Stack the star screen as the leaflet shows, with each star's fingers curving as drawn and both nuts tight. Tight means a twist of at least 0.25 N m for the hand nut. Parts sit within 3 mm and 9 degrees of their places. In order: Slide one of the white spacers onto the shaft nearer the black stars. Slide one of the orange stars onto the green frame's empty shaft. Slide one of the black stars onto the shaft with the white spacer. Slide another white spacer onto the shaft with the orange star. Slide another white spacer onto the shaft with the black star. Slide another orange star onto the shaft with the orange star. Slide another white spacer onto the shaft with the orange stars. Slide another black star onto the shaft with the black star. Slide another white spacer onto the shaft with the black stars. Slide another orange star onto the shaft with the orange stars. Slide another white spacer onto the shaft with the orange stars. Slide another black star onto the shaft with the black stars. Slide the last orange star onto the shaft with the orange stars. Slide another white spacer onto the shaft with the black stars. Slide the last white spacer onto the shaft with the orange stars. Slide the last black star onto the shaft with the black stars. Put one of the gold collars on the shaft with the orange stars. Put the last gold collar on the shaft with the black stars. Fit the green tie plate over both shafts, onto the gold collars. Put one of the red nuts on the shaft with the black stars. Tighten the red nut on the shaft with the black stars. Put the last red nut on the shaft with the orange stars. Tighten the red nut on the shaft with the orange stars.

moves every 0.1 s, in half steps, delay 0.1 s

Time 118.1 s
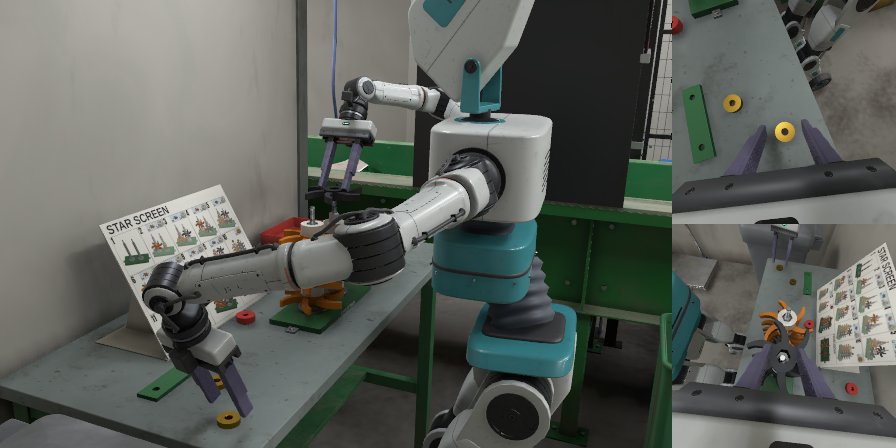C516 R499587634477582447409500541049e576543712 L458649498525591534581500442064e513567463

R502542501 L498522499e494500504
R500528500502500501490 L501516498
R500526500500500500490
R500528500500500500490
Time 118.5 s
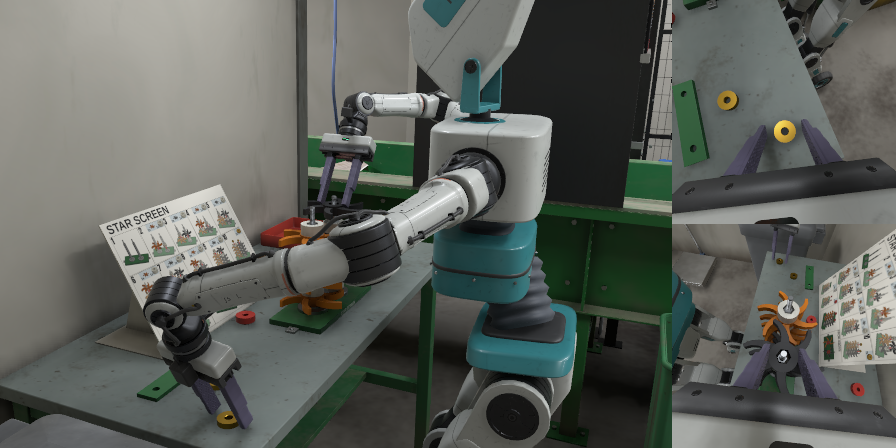C516 R499596634477582448409500541053e576545713 L458653498525591534581500442064e512568464

R499522502500500500490 L500500500
R499512502500500500490
R499506502
hold
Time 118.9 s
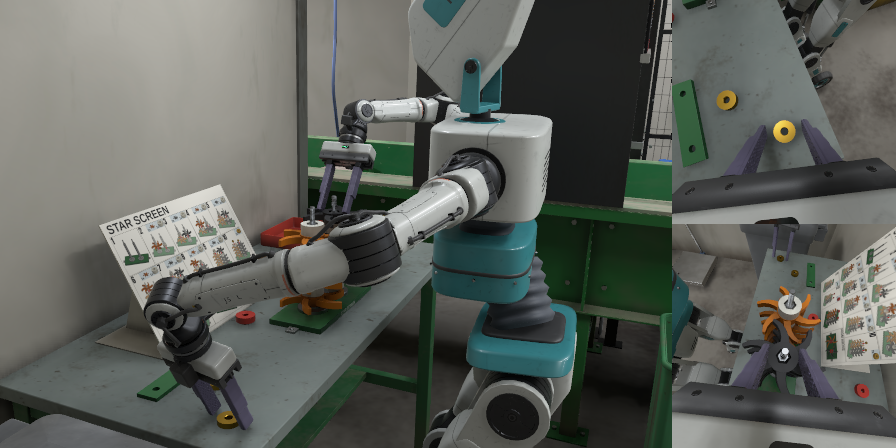C516 R499600634477582447409500541055e576547713 L458654498525591534581500442064e512568464

hold
R500502500500500500513 L500500500500500500460
L500500500500500500460
L500500500500500500460
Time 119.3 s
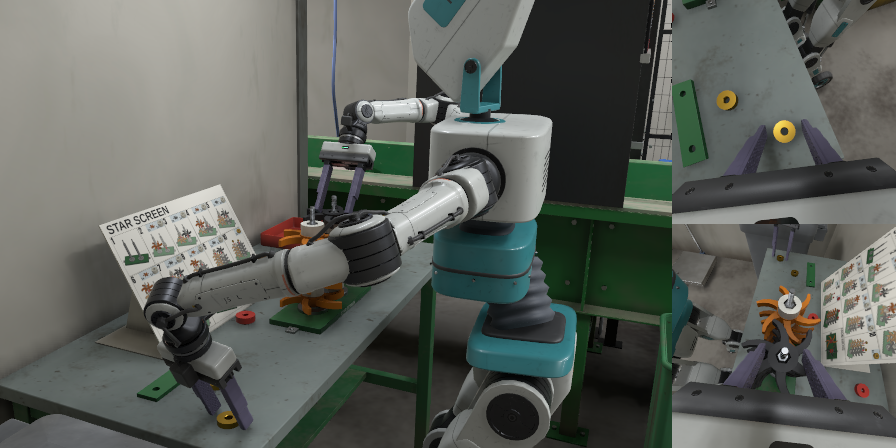C516 R499600634477582447409500541068e576548713 L458654498525591534581500442064e512568464

L500500500500500500460
L500500500500500500460
hold
R502486507502502501500 L501484504
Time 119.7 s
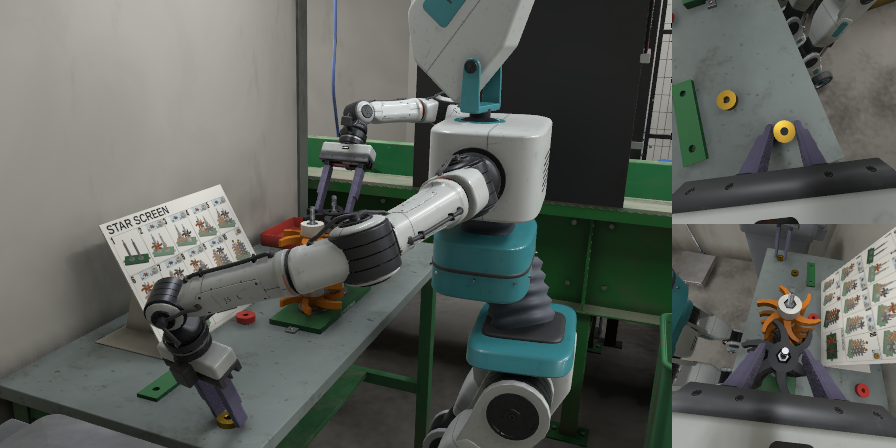C516 R499601634477582447409500541068e576548713 L458654498525591534581500442039e512568464

R502462518503508499500 L503458510
R493450538501514498500 L507432522500502500500
R470452559500522500500 L510416538500504500500
R445472569503526499500e499482496 L514414554500506500500
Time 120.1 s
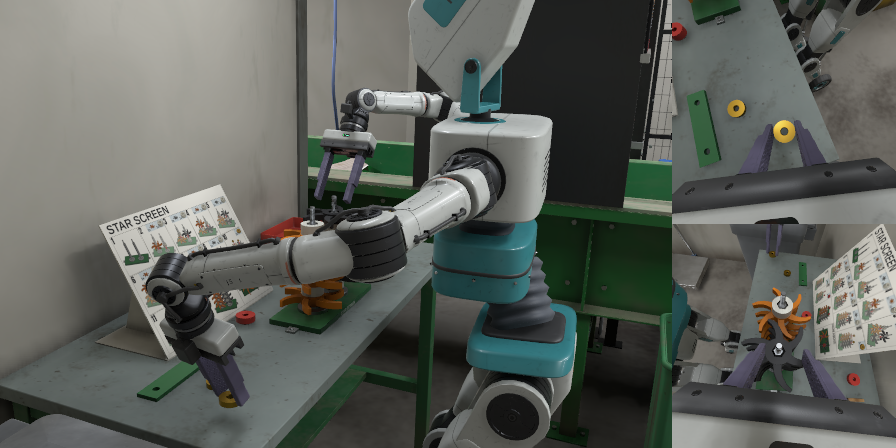C516 R497592640473582450412500548068e579546714 L459643501525591534581500441039e514566463

R423496566503528499500 L517420564501506498500
R414516556503530499500 L520426569501506498500
R411530551503530499500 L521430576501506498500
R411540546503528499500e451502482 L523434578503506499500
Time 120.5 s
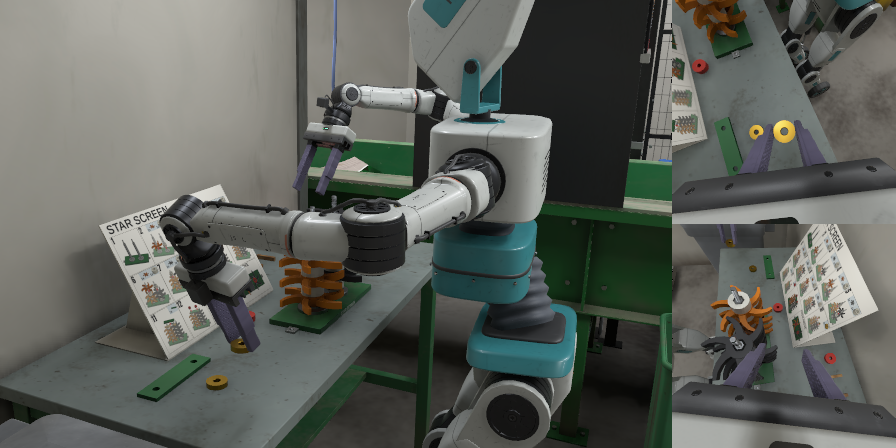C516 R481592654464584458425500566068e575544712 L463625516526591532578500438039e514563462

R411548540503528499500e448504479 L522436580503506499500
R414554537503530499500e447508476 L521440582501506498500
R417560536503530499500e448514475 L522444585501506498500e464486527
R420566533502528501500e448516473 L524446587503506499500
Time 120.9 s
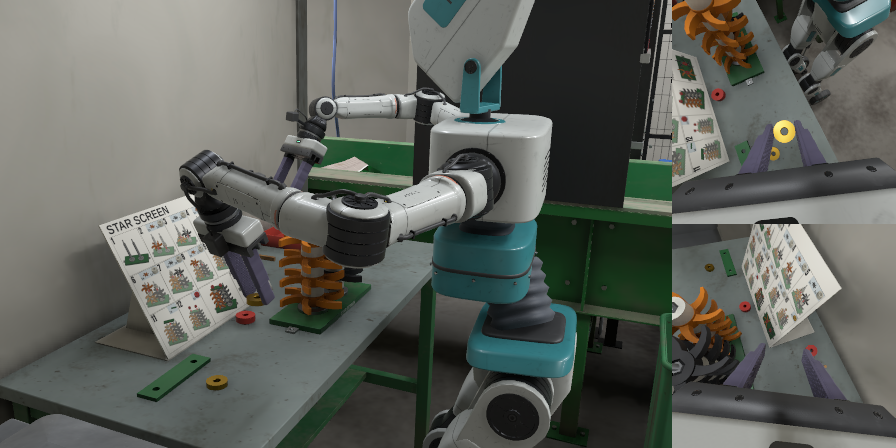C516 R461603663458585468441501581068e563545707 L468611534528591531575500434039e509562466

R425572530502528501500e447522470 L525448588503506499500
R430576528503530499500 L525452588500506500500
R435580525503530499500 L525454590500506500500
R442586524503528499500 L524456592503506499500
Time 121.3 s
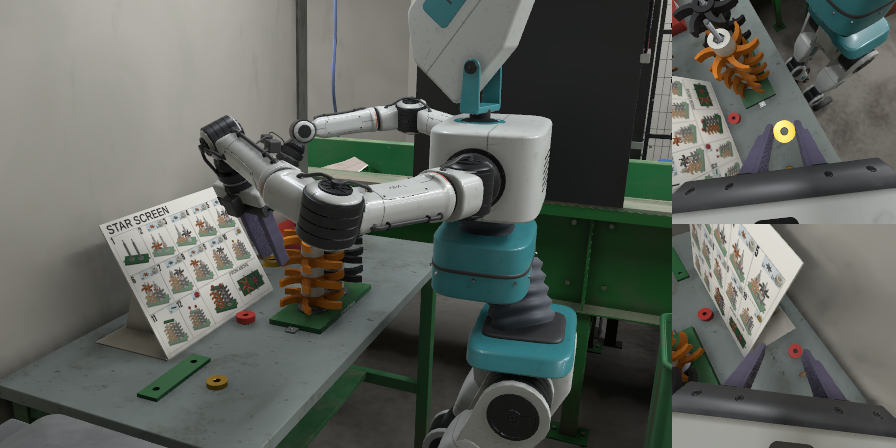C516 R445619670454586479460501591068e551550700 L473600554529591530572500431039e500558475

R450592520503528499500 L526458592503506499500
R460588517502526501500 L526462592500506500500e460478564
R470576512502522501500 L525466594500506500500e461476571
R482554508502516501500 L526468597502504501500e467476573
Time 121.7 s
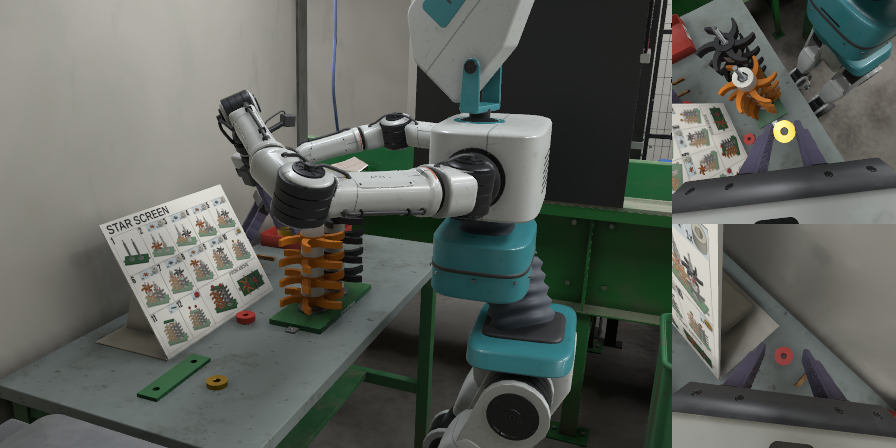C516 R435637675452587489479500598068e541559692 L479591574531591528569499427039e490555488

R493526502 L526474597502504501500e470482576
L528478598502506501500e474482582
L528482598503506499500e480482584
L525490590501504498500e486486578
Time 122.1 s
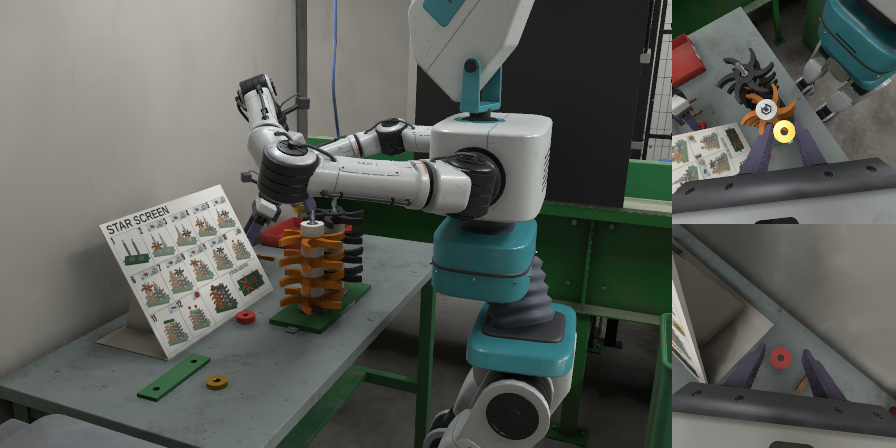C516 R434642675451587492484500599068e539563689 L485586596532591527565500424039e483550507

L521496578502504501500e492488569
L515500552
L505498521
L499498504
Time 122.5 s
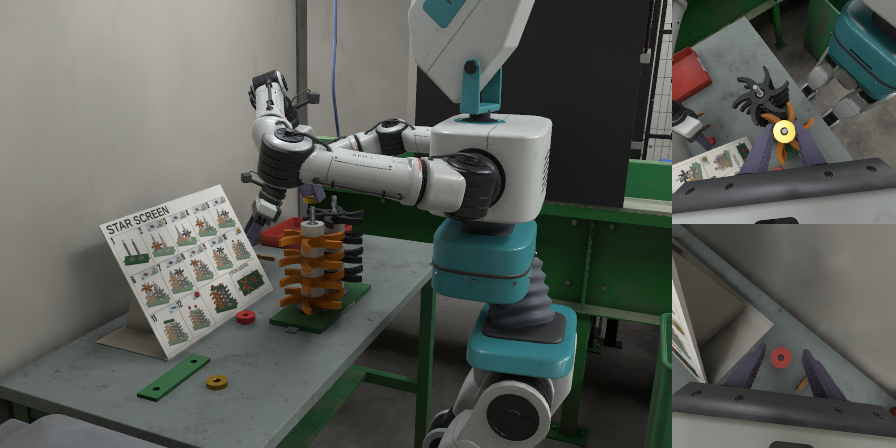C516 R434642675451587492484500599068e539563689 L489585611533591526563500423039e480547522

hold
hold
L501510498
L501518498
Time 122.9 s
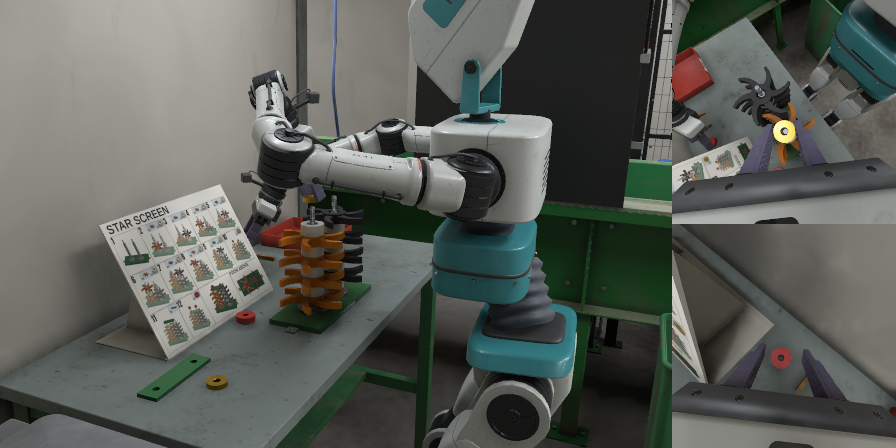C516 R434642675451587492484500599068e539563689 L489585611532591527564500423039e480547522

L501518498
L500516500
L500514500
L500516500
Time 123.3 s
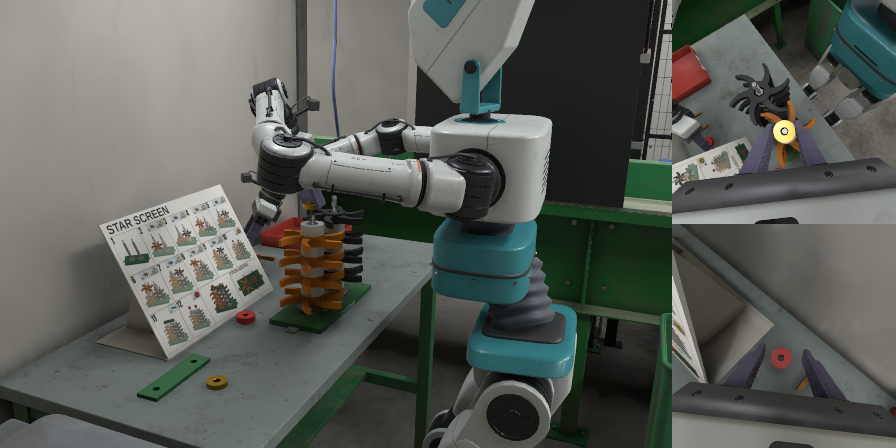C516 R434642675451587492484500599068e539563689 L489589610533591527564500423039e480549521

L500532500
L500544500
L500536500
L500522500
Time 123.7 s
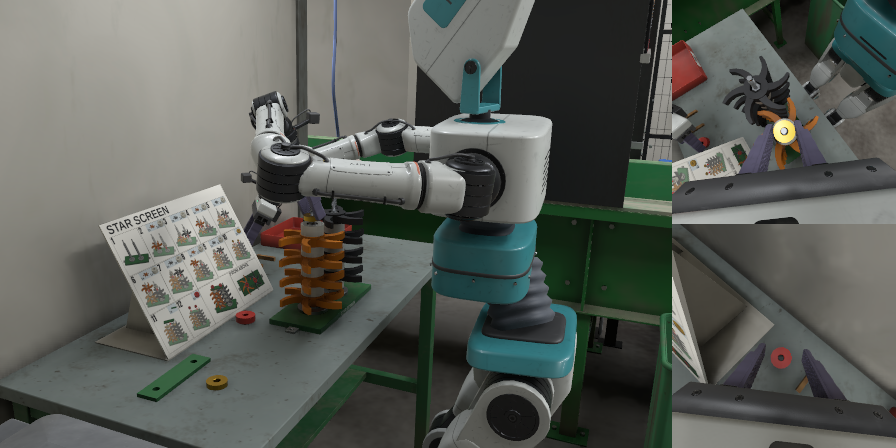C516 R434642675451587492484500599068e539563689 L489597610533591527564500423039e480553520

hold
hold
hold
L500504500498500499524
hold
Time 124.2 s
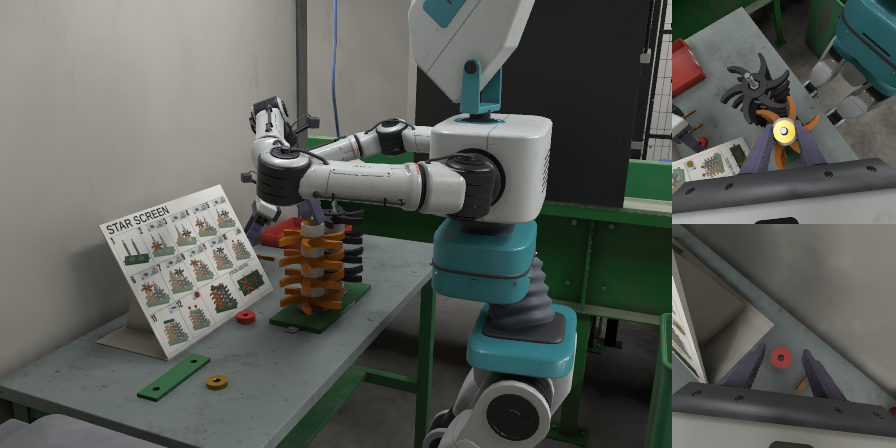C516 R434642675451587492484500599068e539563689 L489598610533591527564500423039e480554520

hold
hold
hold
L500500500
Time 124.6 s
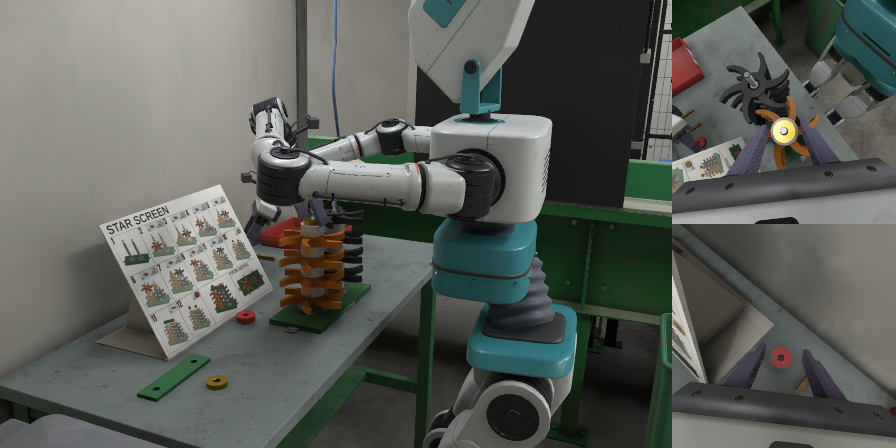C516 R434642675451587492484500599068e539563689 L489599610533591527564500423063e480554520

L498486495
L491466484e503480486
L480468461500496500500e505482468
L464490429500494500500e510498438
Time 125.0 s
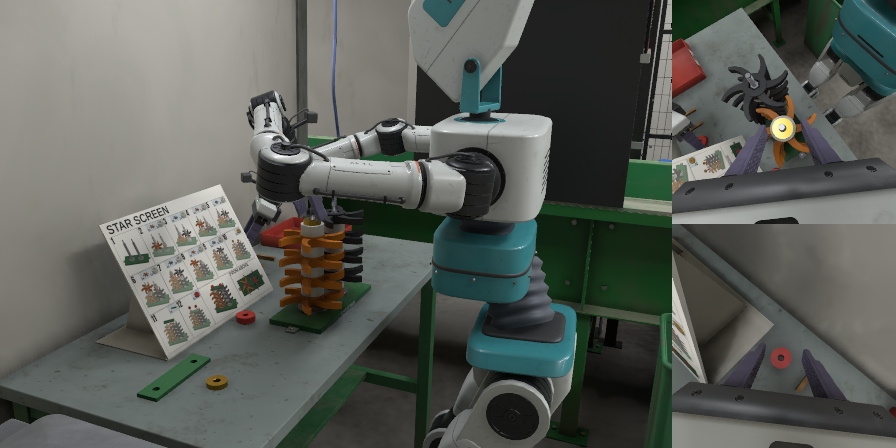C516 R434642675451587492484500599068e539563689 L488594608533591527564500423063e480552519

L453512408500494500500e516516416
L452522404500492500500e519520418
L453530406500492500500e523520425
L453534406498494499500e529516427
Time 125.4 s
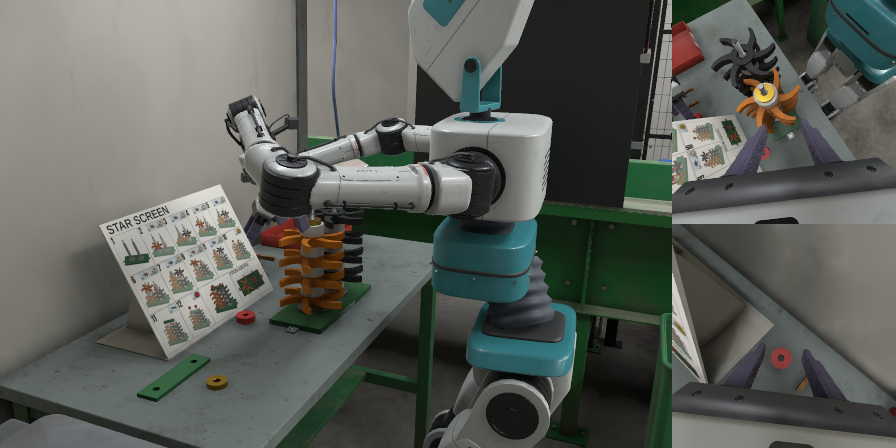C516 R434642675451587492484500599068e539562689 L478597588531591529569500427063e483554503

L453536406498494499500
L454538409500492500500
L456544411500492500500
L455548413497492501500
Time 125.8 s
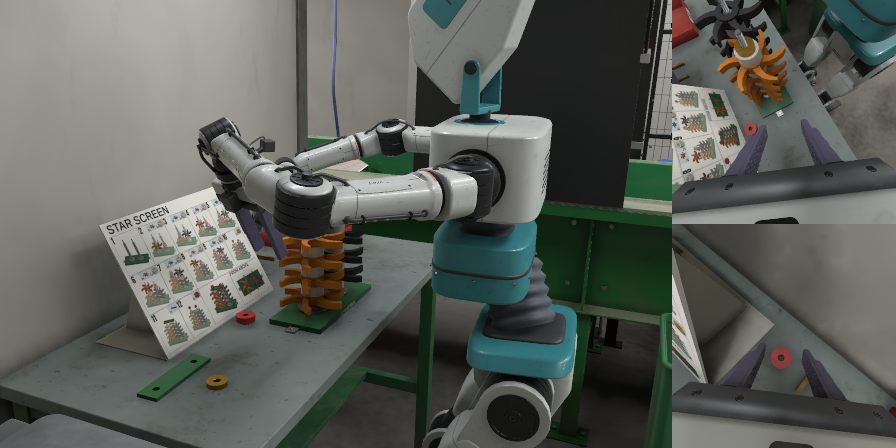C516 R434642675451587492484500599068e539563689 L468605567529590531573500431063e490559488

L456552416497492501500
L458556417500494500500e525510467
L459562419500494500500
L460568422497492501500
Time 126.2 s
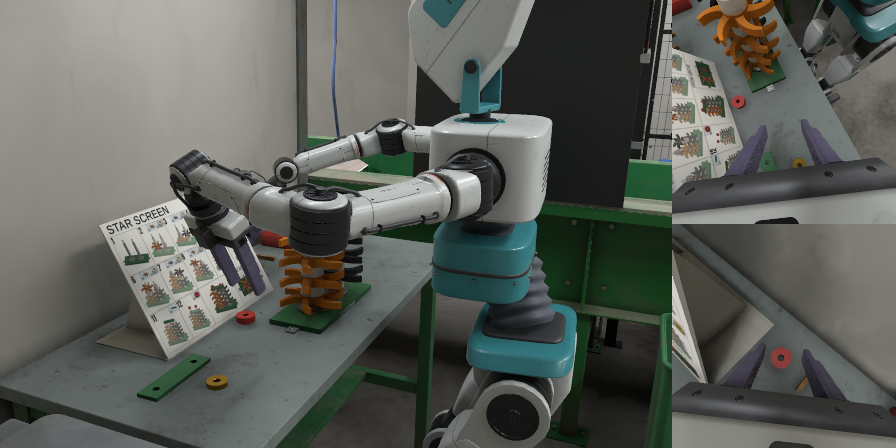C516 R434642675451587492484500599068e539563689 L458617549528590533576500435063e496562479

L463574427497492501500
L466578435499492502500
L473578445499492502500
L478572460499494502500
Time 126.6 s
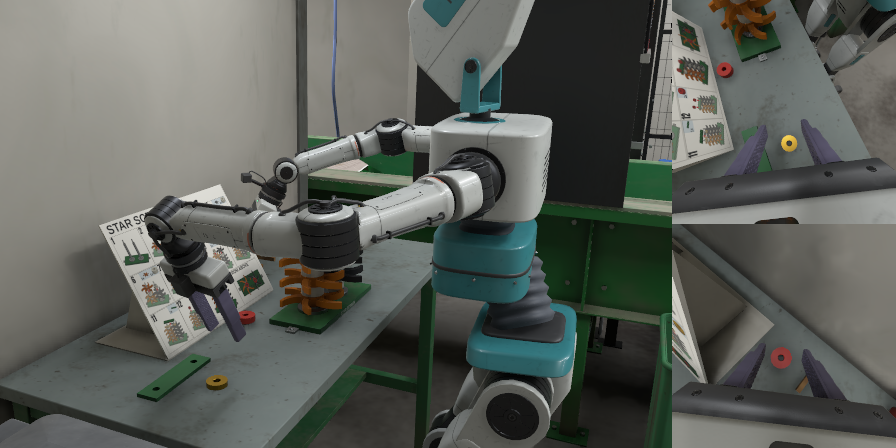C516 R434642675451587492484500599068e539563689 L450634533526590534580500440063e499567476

L485550476499496502500
L495522490
hold
hold
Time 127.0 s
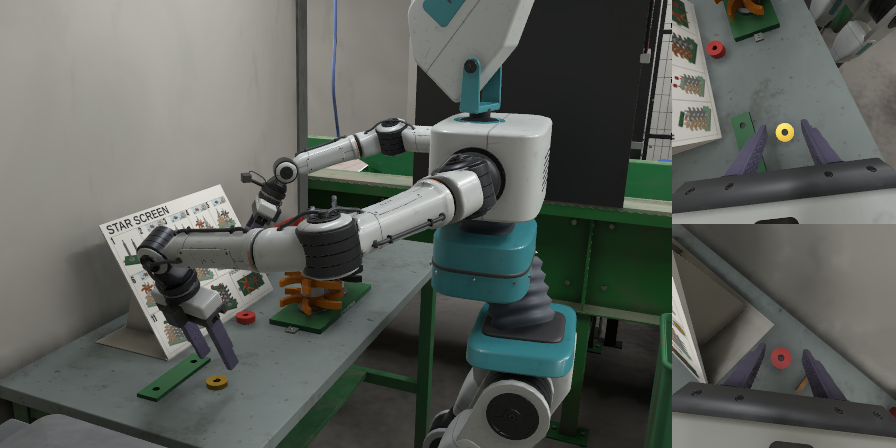C516 R434642675451587492484500599068e539563689 L448643529525591535581500442063e499570476

hold
hold
L497522501
L496544501
L497544501
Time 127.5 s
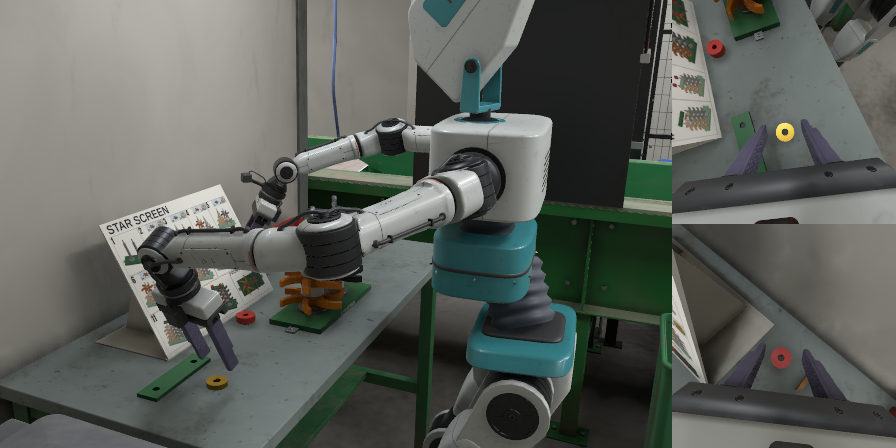C516 R434642675451587492484500599068e539563689 L448645529524591534581500442063e499571476

L500532500e496504505
L500524500
L500516500
L500508500
